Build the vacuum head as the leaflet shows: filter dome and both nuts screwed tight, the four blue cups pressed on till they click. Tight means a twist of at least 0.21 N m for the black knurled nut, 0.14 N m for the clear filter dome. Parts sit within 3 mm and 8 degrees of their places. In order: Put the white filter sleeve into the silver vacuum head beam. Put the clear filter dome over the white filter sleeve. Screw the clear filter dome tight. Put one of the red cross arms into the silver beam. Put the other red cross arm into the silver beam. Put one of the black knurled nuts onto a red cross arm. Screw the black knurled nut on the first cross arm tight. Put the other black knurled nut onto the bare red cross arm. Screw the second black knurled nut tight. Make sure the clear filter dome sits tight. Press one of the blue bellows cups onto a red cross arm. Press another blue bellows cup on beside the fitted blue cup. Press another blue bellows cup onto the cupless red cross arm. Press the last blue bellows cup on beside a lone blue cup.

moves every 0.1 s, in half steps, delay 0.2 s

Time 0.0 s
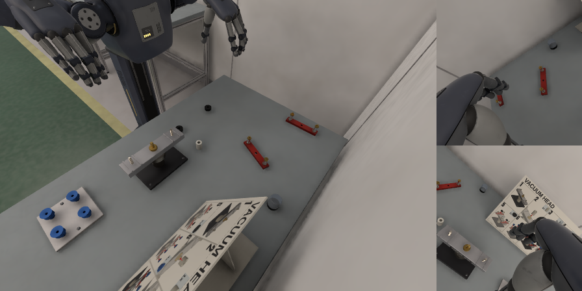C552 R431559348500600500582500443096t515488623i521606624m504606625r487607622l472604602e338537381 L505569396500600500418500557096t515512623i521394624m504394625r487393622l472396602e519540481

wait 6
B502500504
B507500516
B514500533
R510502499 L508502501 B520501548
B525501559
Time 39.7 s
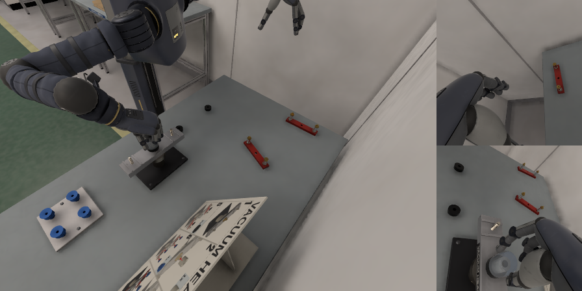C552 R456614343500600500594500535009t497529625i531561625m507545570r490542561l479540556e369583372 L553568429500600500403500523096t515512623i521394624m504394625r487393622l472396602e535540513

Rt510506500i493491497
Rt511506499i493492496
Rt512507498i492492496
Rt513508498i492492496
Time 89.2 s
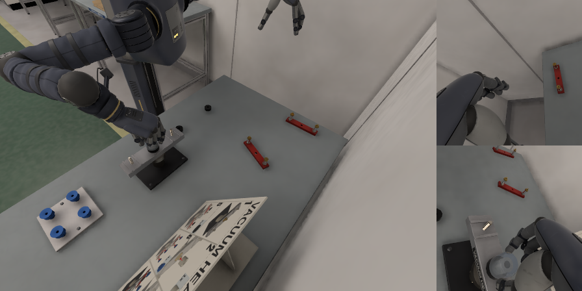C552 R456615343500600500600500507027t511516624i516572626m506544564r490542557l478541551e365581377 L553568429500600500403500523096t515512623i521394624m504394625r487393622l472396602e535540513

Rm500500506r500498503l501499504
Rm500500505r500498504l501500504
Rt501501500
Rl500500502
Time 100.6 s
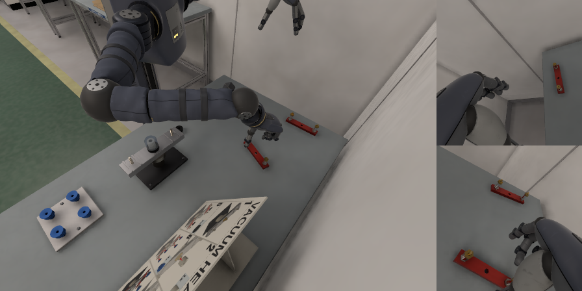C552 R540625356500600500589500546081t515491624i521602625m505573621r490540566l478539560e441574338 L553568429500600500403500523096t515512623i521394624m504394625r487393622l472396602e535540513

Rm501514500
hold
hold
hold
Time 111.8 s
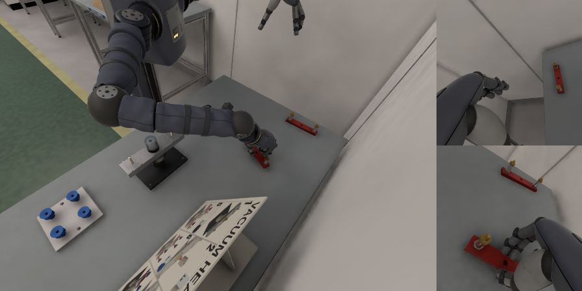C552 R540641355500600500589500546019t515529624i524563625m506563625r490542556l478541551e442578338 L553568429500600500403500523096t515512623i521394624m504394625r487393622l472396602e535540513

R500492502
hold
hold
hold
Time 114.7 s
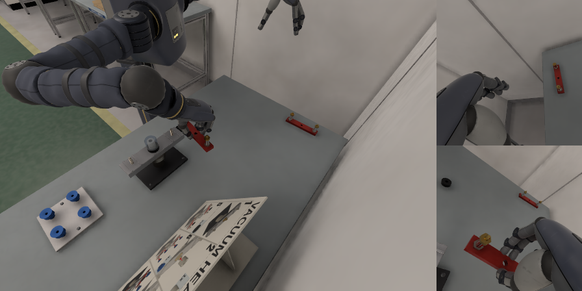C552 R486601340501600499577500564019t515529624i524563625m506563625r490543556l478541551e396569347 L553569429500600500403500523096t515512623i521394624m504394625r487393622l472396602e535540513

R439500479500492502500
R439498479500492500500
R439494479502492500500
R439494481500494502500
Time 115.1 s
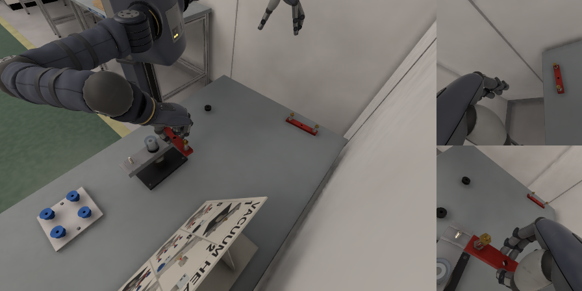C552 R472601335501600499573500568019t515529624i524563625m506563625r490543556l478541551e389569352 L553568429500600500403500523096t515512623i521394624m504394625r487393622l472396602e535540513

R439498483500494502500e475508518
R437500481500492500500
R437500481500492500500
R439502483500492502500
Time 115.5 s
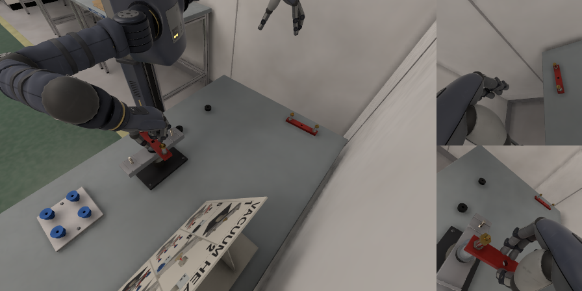C552 R458601331501600500569499572019t515529624i524563625m506563625r490543556l478541551e383571356 L553568429500600500403500523096t515512623i521394624m504394625r487393622l472396602e535540513

R445508488500494502500
R454516494
R466520501
R478520504
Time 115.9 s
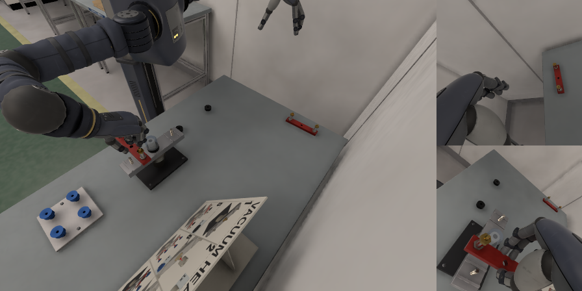C552 R446603328501600500567500575019t515529624i524563625m506563625r490543556l478541551e378571360 L553568429500600500403500523096t515512623i521394624m504394625r487393622l472396602e535540513

R488514505
R496506504
hold
hold
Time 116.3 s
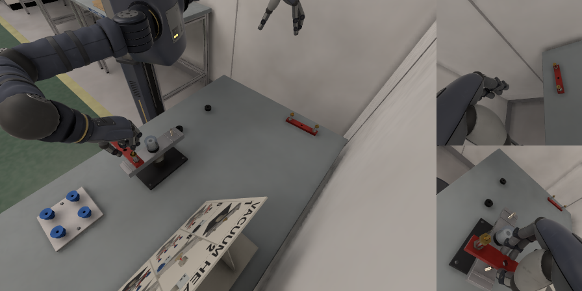C552 R443607329500600500566500575019t515529624i524563625m506563625r490543556l478541551e376572363 L553568429500600500403500523096t515512623i521394624m504394625r487393622l472396602e535540513

R500502500
R500504500
R500506500
R500508502
R500512502
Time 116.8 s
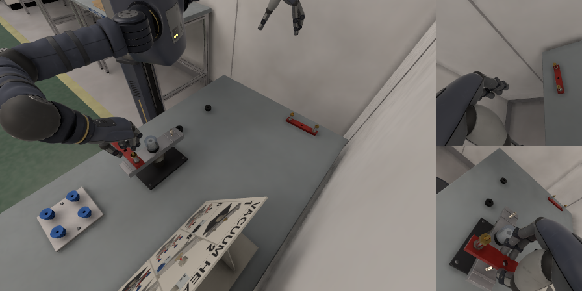C552 R443607329500600500566500575019t515529624i524563625m506563625r490543556l478541551e376572363 L553568429500600500403500523096t515512623i521394624m504394625r487393622l472396602e535540513

R502514500
R502512500
R500512500
R498510502500502500500
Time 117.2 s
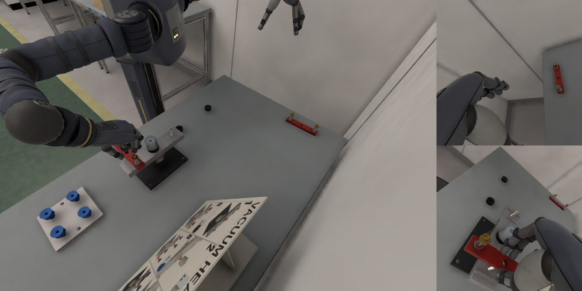C552 R443610329500600500567500575019t515529624i524563625m506563625r490543556l478541551e375572363 L553568429500600500403500523096t515512623i521394624m504394625r487393622l472396602e535540513

R498508502
R500506502
R500504500
R500502500
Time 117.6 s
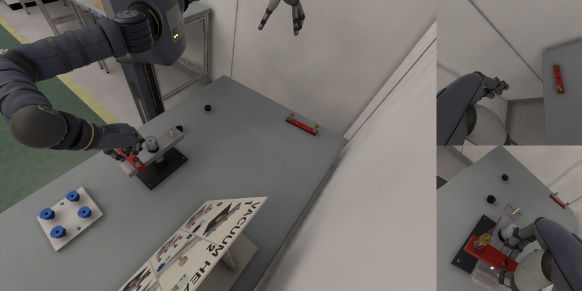C552 R443613329500600500567500574019t515529624i524563625m506563625r490543556l478541551e375573363 L553568429500600500403500523096t515512623i521394624m504394625r487393622l472396602e535540513

hold
hold
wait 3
R498498502t503517495i498490497
hold
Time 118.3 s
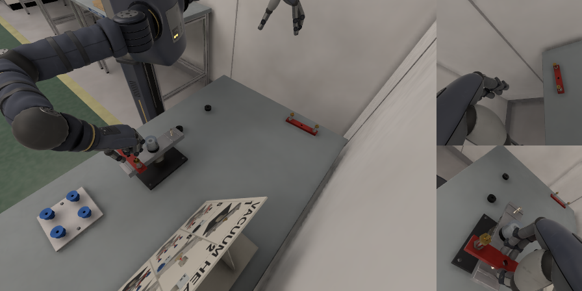C552 R443613329500600500567500574019t515529624i524563625m506563625r490543556l478541551e375573363 L553568429500600500403500523096t515512623i521394624m504394625r487393622l472396602e535540513

R498500502
R498502502
R500502502
R500502500
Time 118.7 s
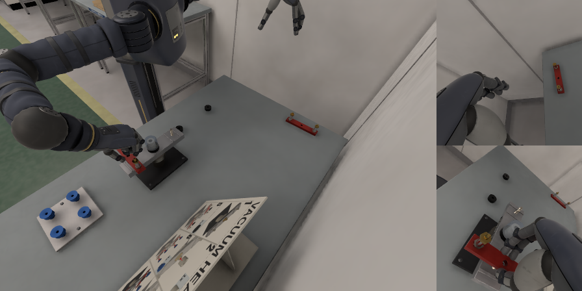C552 R443614329500600500567500574019t516529624i523563625m506563625r490543556l478541551e375573364 L553568429500600500403500523096t515512623i521394624m504394625r487393622l472396602e535540513

R500502500
hold
R500502500
hold
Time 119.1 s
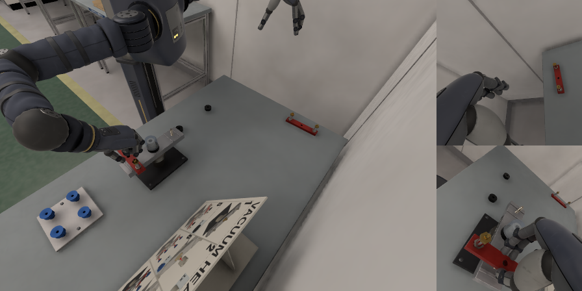C552 R443614329500600500567500574019t516529624i523563625m506563625r490543556l478541551e375573364 L553568429500600500403500523096t515512623i521394624m504394625r487393622l472396602e535540513

R500502502
R500502502
R500502500
Rt501517495m500494498
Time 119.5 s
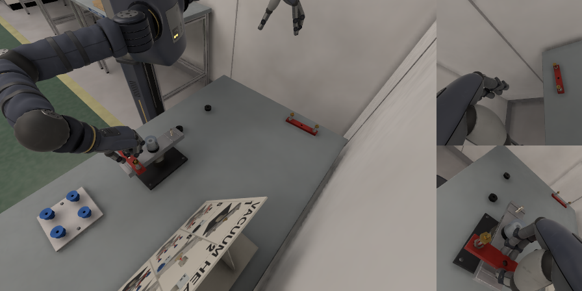C552 R443615329500600500567500574019t516529624i523563625m506563625r490543556l478541551e375573364 L553568429500600500403500523096t515512623i521394624m504394625r487393622l472396602e535540513

R502500500
R500502500
hold
R498502500
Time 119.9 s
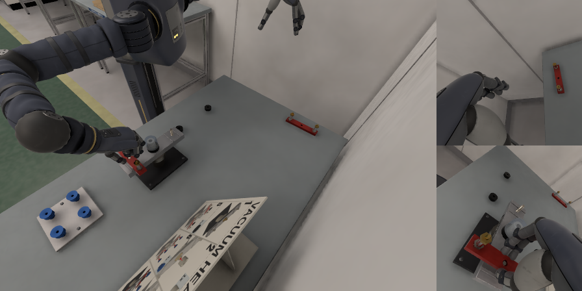C552 R443616329500600500567500574019t516529624i523563625m506563625r490543556l478541551e375573364 L553568429500600500403500523096t515512623i521394624m504394625r487393622l472396602e535540513

hold
R500500500
R500502500
hold
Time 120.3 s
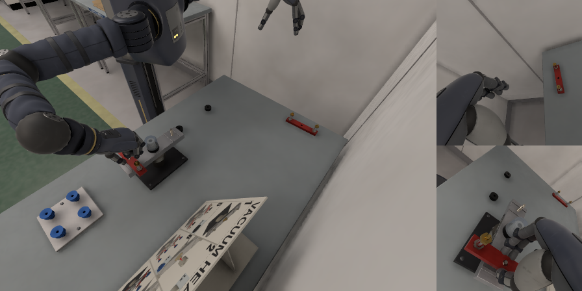C552 R443616329500600500567500574019t516529624i523563625m506563625r490543556l478541551e375573364 L553568429500600500403500523096t515512623i521394624m504394625r487393622l472396602e535540513

R500502502
R500502502
R500502502
R502502500
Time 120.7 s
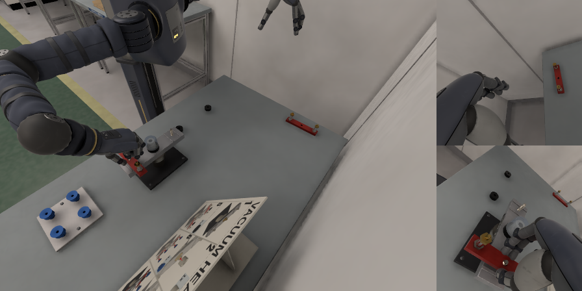C552 R443617329500600500567500574019t516529624i523563625m506563625r490543556l478541551e375573364 L553568429500600500403500523096t515512623i521394624m504394625r487393622l472396602e535540513

hold
R500502502
hold
R500502502
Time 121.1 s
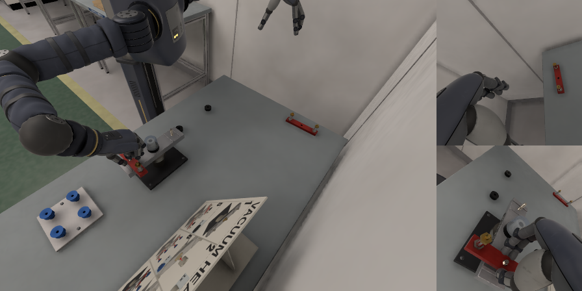C552 R443618329500600500567500574019t516529624i523563625m506563625r490543556l478541551e375573364 L553568429500600500403500523096t515512623i521394624m504394625r487393622l472396602e535540513

R500502500
R498502500
R498502500
R498502502
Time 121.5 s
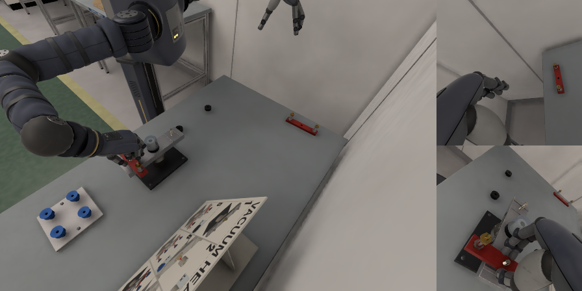C552 R443618329500600500567500574019t516529624i523563625m506563625r490543556l478541551e374573364 L553568429500600500403500523096t515512623i521394624m504394625r487393622l472396602e535540513

hold
R500502502
hold
R498502502
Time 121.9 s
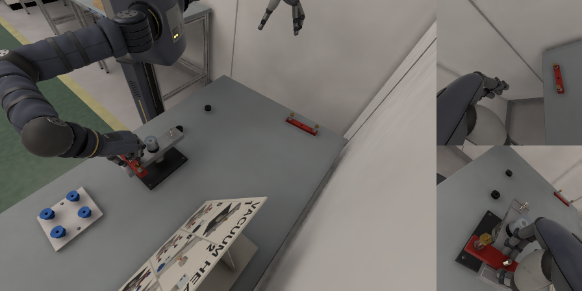C552 R442619329500600500567500574019t515529624i523563625m506563625r490543556l478541551e374574364 L553568429500600500403500523096t515512623i521394624m504394625r487393622l472396602e535540513

hold
R500502500
R500502500
R500504500
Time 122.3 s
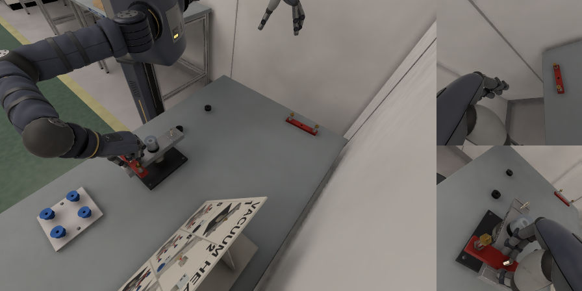C552 R442620329500600500567500574019t515529624i523563625m506563625r490543556l478541551e374574364 L553568429500600500403500523096t515512623i521394624m504394625r487393622l472396602e535540513

R500498500
R500498500
hold
hold
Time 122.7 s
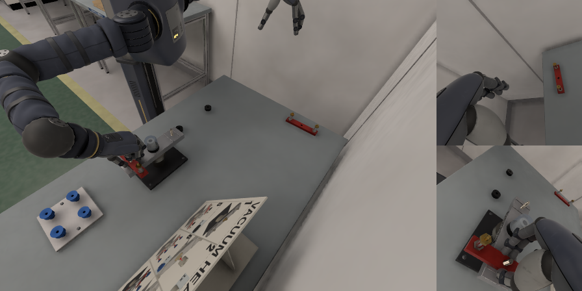C552 R442620329500600500567500574019t515529624i523563625m506563625r490543556l478541551e374574364 L553568429500600500403500523096t515512623i521394624m504394625r487393622l472396602e535540513

hold
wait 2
R502498500500498500500
hold
R502500500
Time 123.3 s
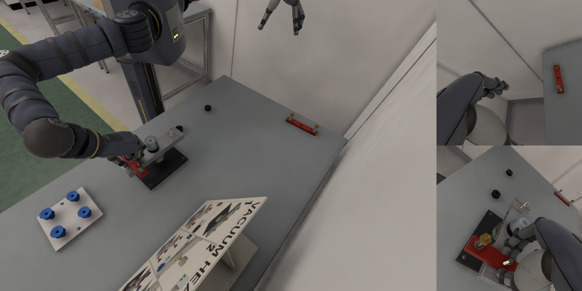C552 R442620329500600500567500574019t515529624i523563625m506563625r490543556l478541551e374574364 L553568429500600500403500523096t515512623i521394624m504394625r487393622l472396602e535540513

hold
R500502502
hold
R500498500
hold
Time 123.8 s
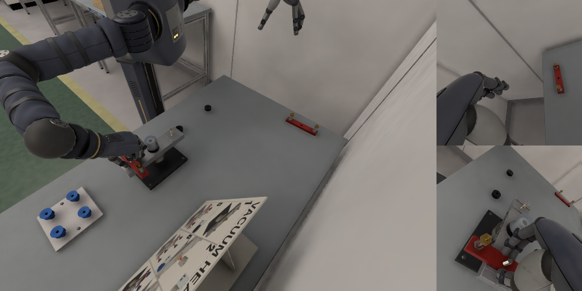C552 R443620329500600500567500575019t515529624i523563625m506563625r490543556l478541551e375574364 L553568429500600500403500523096t515512623i521394624m504394625r487393622l472396602e535540513

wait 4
R500500502t501514496i499493498
Rt500505499i500497499m500498499
Rt500499500i500501500m500501500
Rt500498500i500502500m500502500
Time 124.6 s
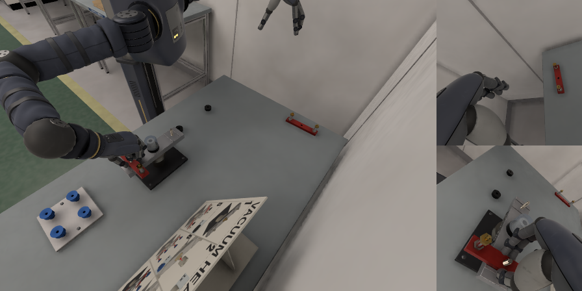C552 R443620329500600500567500575020t515529624i523563625m506563625r490543556l478541551e375573364 L553568429500600500403500523096t515512623i521394624m504394625r487393622l472396602e535540513

Rt500497500i500504500m500503500
Rt500497500i500504500m500505500
Rt500495500i500506500m500507500r500498503l500499503
Rt500497500i500505500m500505500r500498506
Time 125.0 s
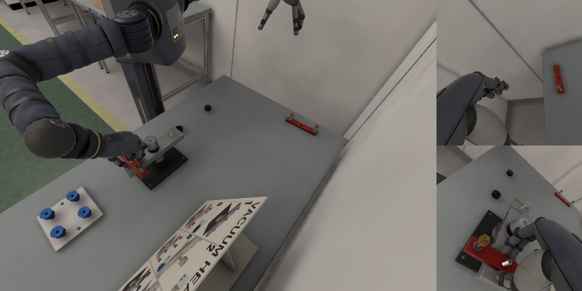C552 R443620329500600500567500575026t515525625i523567625m506567625r490543556l478541551e375574364 L553568429500600500403500523096t515512623i521394624m504394625r487393622l472396602e535540513

Rr500498506l501498506
Rr500500503
Rr500500502l500500503
Rr500500502l500500502
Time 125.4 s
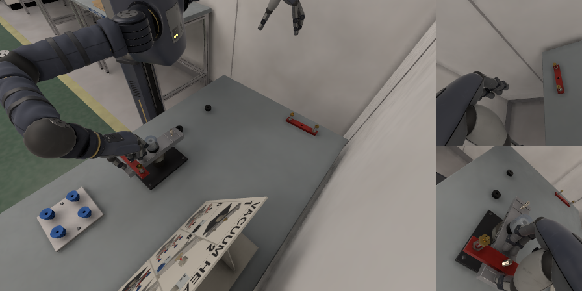C552 R443620329500600500567500575034t515522624i523571625m506572625r490540562l479539557e375574364 L553568429500600500403500523096t515512623i521394624m504394625r487393622l472396602e535540513

Rl500500502
Rr500500502
Rr500500502
R500498500r500500502
R500488500
R500476502
R500458504
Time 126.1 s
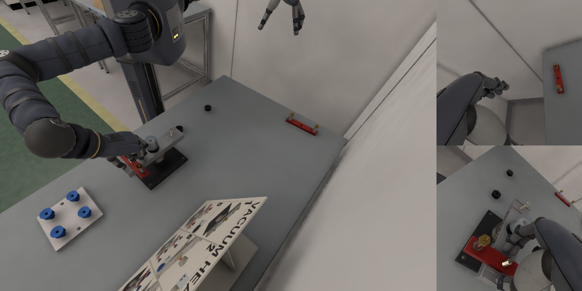C552 R443619329500600500567500575034t515522624i523571625m506572625r490540566l478539559e375573364 L553568429500600500403500523096t515512623i521394624m504394625r487393622l472396602e535540513

R498444504
R504438504500498500500
R513438507t500498500i500502500m500502500
R537456515
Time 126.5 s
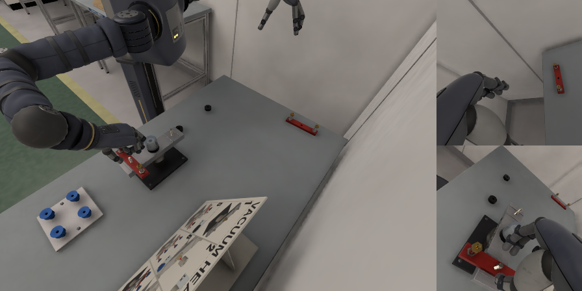C552 R443609330500600500566500575034t515522624i523571625m506572625r490540566l478539559e375571363 L553568429500600500403500523096t515512623i521394624m504394625r487393622l472396602e535540513

R560482525t500497500i500503500m500503500
R574494532t500496500i500503500m500503500
R578496534
R579496536
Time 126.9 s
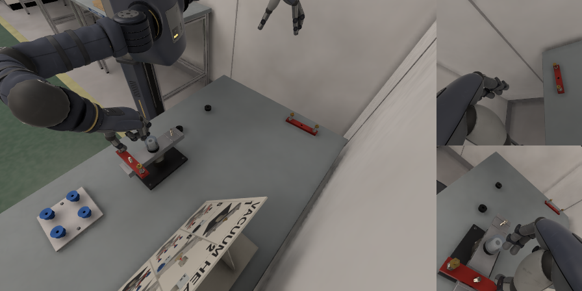C552 R452602334500600500566500575039t515520624i523574625m506574625r490540566l478539559e380570359 L553568429500600500403500523096t515512623i521394624m504394625r487393622l472396602e535540513

R579496538
R579498538
R579500536
R580500534
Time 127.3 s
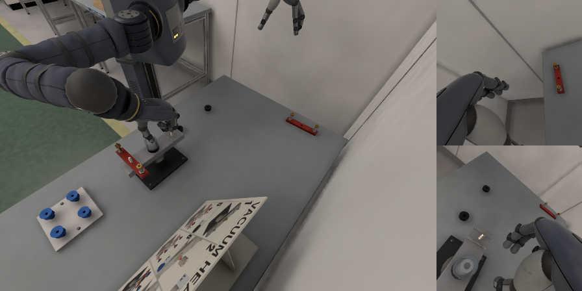C552 R470601342500600500566500575043t514517624i523576625m506576625r490540566l478539559e389569352 L553568429500600500403500523096t515512623i521394624m504394625r487393622l472396602e535540513

R578500532
R576500532
R576500534
R577504536
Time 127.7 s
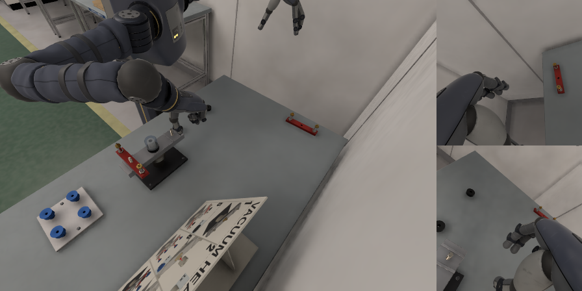C552 R487601349500600500566500575044t514517624i523576625m506576625r490540566l478539559e401569345 L553568429500600500403500523096t515512623i521394624m504394625r487393622l472396602e535540513

R581508536
R580510534
R578512532
R576514530500498498500
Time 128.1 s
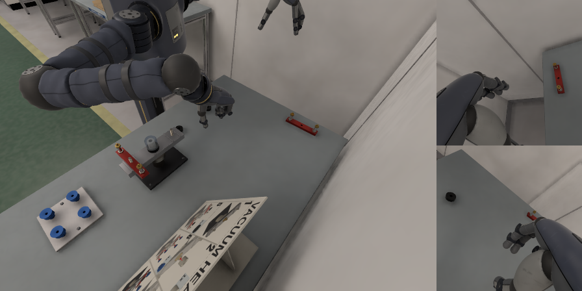C552 R505602357500600500566500575044t514517624i523576625m506576625r490540566l478539559e417570340 L553568429500600500403500523096t515512623i521394624m504394625r487393622l472396602e535540513

R578518530
R576520532
R574518532498498500500e574504500 Le500500500
R576518534e576502504
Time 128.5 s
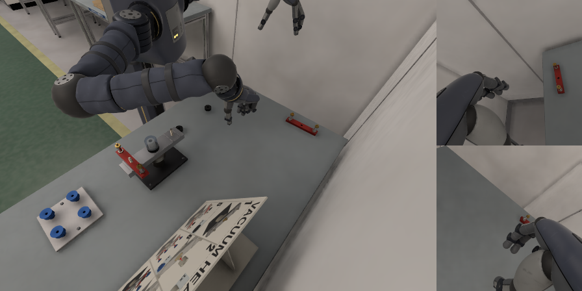C552 R522606363500600500565500576044t514517624i523576625m506576625r490540566l478539559e434572338 L553568429500600500403500523096t515512623i521394624m504394625r487393622l472396602e535540513

R577516536e578504508
R577518536500498498500
R578518534
R578518534
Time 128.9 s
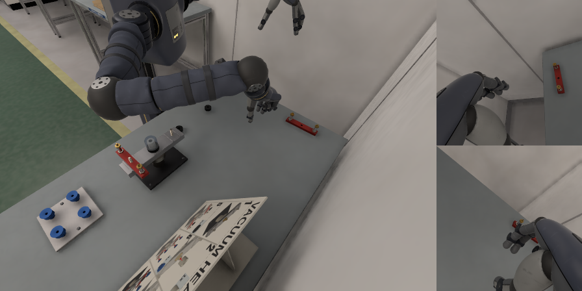C552 R539610371500600500564500577044t514517624i523576625m506576625r490540566l478539559e451573339 L553568429500600500403500523096t515512623i521394624m504394625r487393622l472396602e535540513

R578516534
R578516532500498500500
R578518532e577504536
R578518532498498498500e575500540
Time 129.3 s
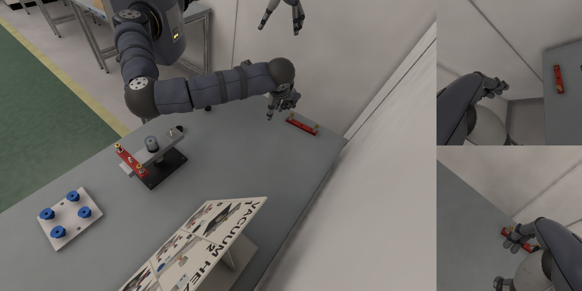C552 R556614378500600500563500577044t514517624i523576625m506576625r490540566l478539559e469576345 L553568429500600500403500523096t515512623i521394624m504394625r487393622l472396602e535540513

R576514532
R576514534
R576516534
R568526529500498498500
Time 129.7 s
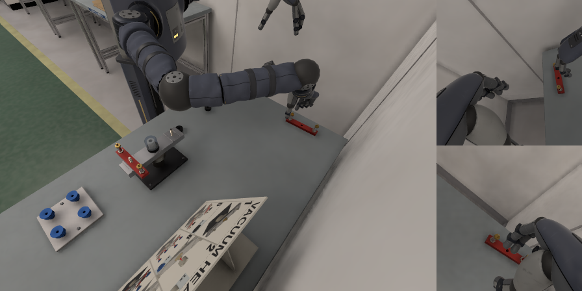C552 R574618385500600500562500578044t514517624i523576625m506576625r490540566l478539559e486576355 L553568429500600500403500523096t515512623i521394624m504394625r487393622l472396602e535540513

R556536524
R541544517
R525548512
R513542507
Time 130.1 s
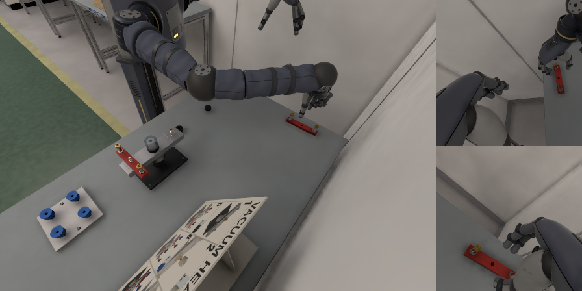C552 R588624391500600500561500579044t514517624i523576625m506576625r490540566l478539559e498580367 L554568429500600500403500523096t515512623i521394624m504394625r487393622l472396602e535540513

R508528503
R504514502
hold
hold
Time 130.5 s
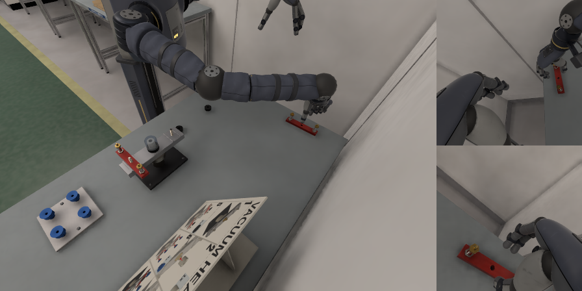C552 R591632392500600500562500579044t514517624i523576625m506576625r490540566l478539559e500583370 L553568429500600500403500523096t515512623i521394624m504394625r487393622l472396602e535540513

hold
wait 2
R500502500
R500506500
R500508500
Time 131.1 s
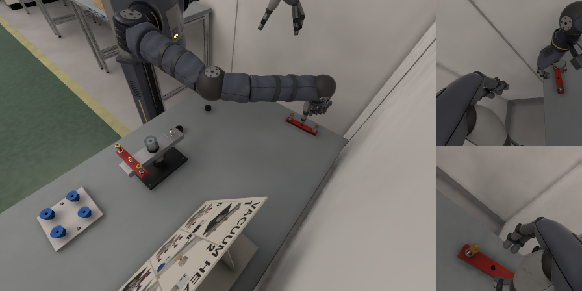C552 R591633392501600500562500579044t514517624i523576625m506576625r490540566l478539559e499583370 L553568429500600500403500523096t515512623i521394624m504394625r487393622l472396602e535540513

R500510500
R500510500
R500510500
R500510500
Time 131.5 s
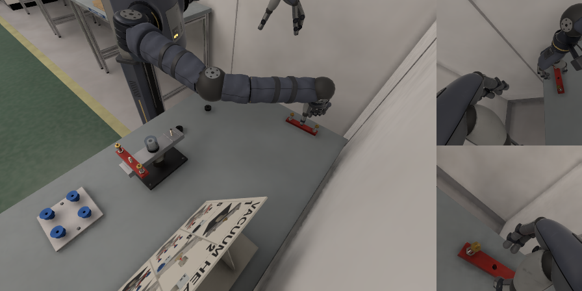C552 R591635392501600500562500579044t514517624i523576625m506576625r490540566l478539559e500584370 L553568429500600500403500523096t515512623i521394624m504394625r487393622l472396602e535540513

R500510500
R500510500e502496500
R500510500
R500508500
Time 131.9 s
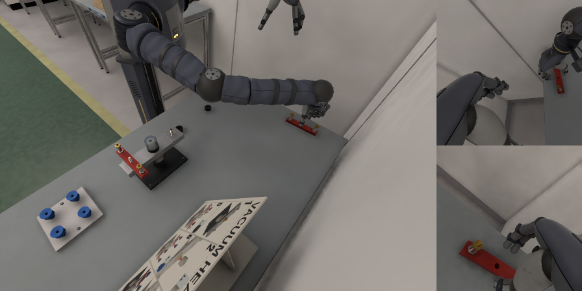C552 R591637392501600500562500579044t514517624i523576625m506576625r490540566l478539559e500584371 L553568429500600500403500523096t515512623i521394624m504394625r487393622l472396602e535540513

R498510500
R500510500
R500510500
R500510502
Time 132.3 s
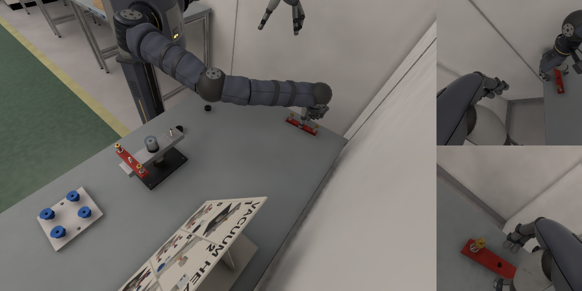C552 R591639392501600500562500579044t514517624i523576625m506576625r490540566l478539559e500585371 L553568429500600500403500523096t515512623i521394624m504394625r487393622l472396602e535540513

R500510502
R500506500
R500504500
hold
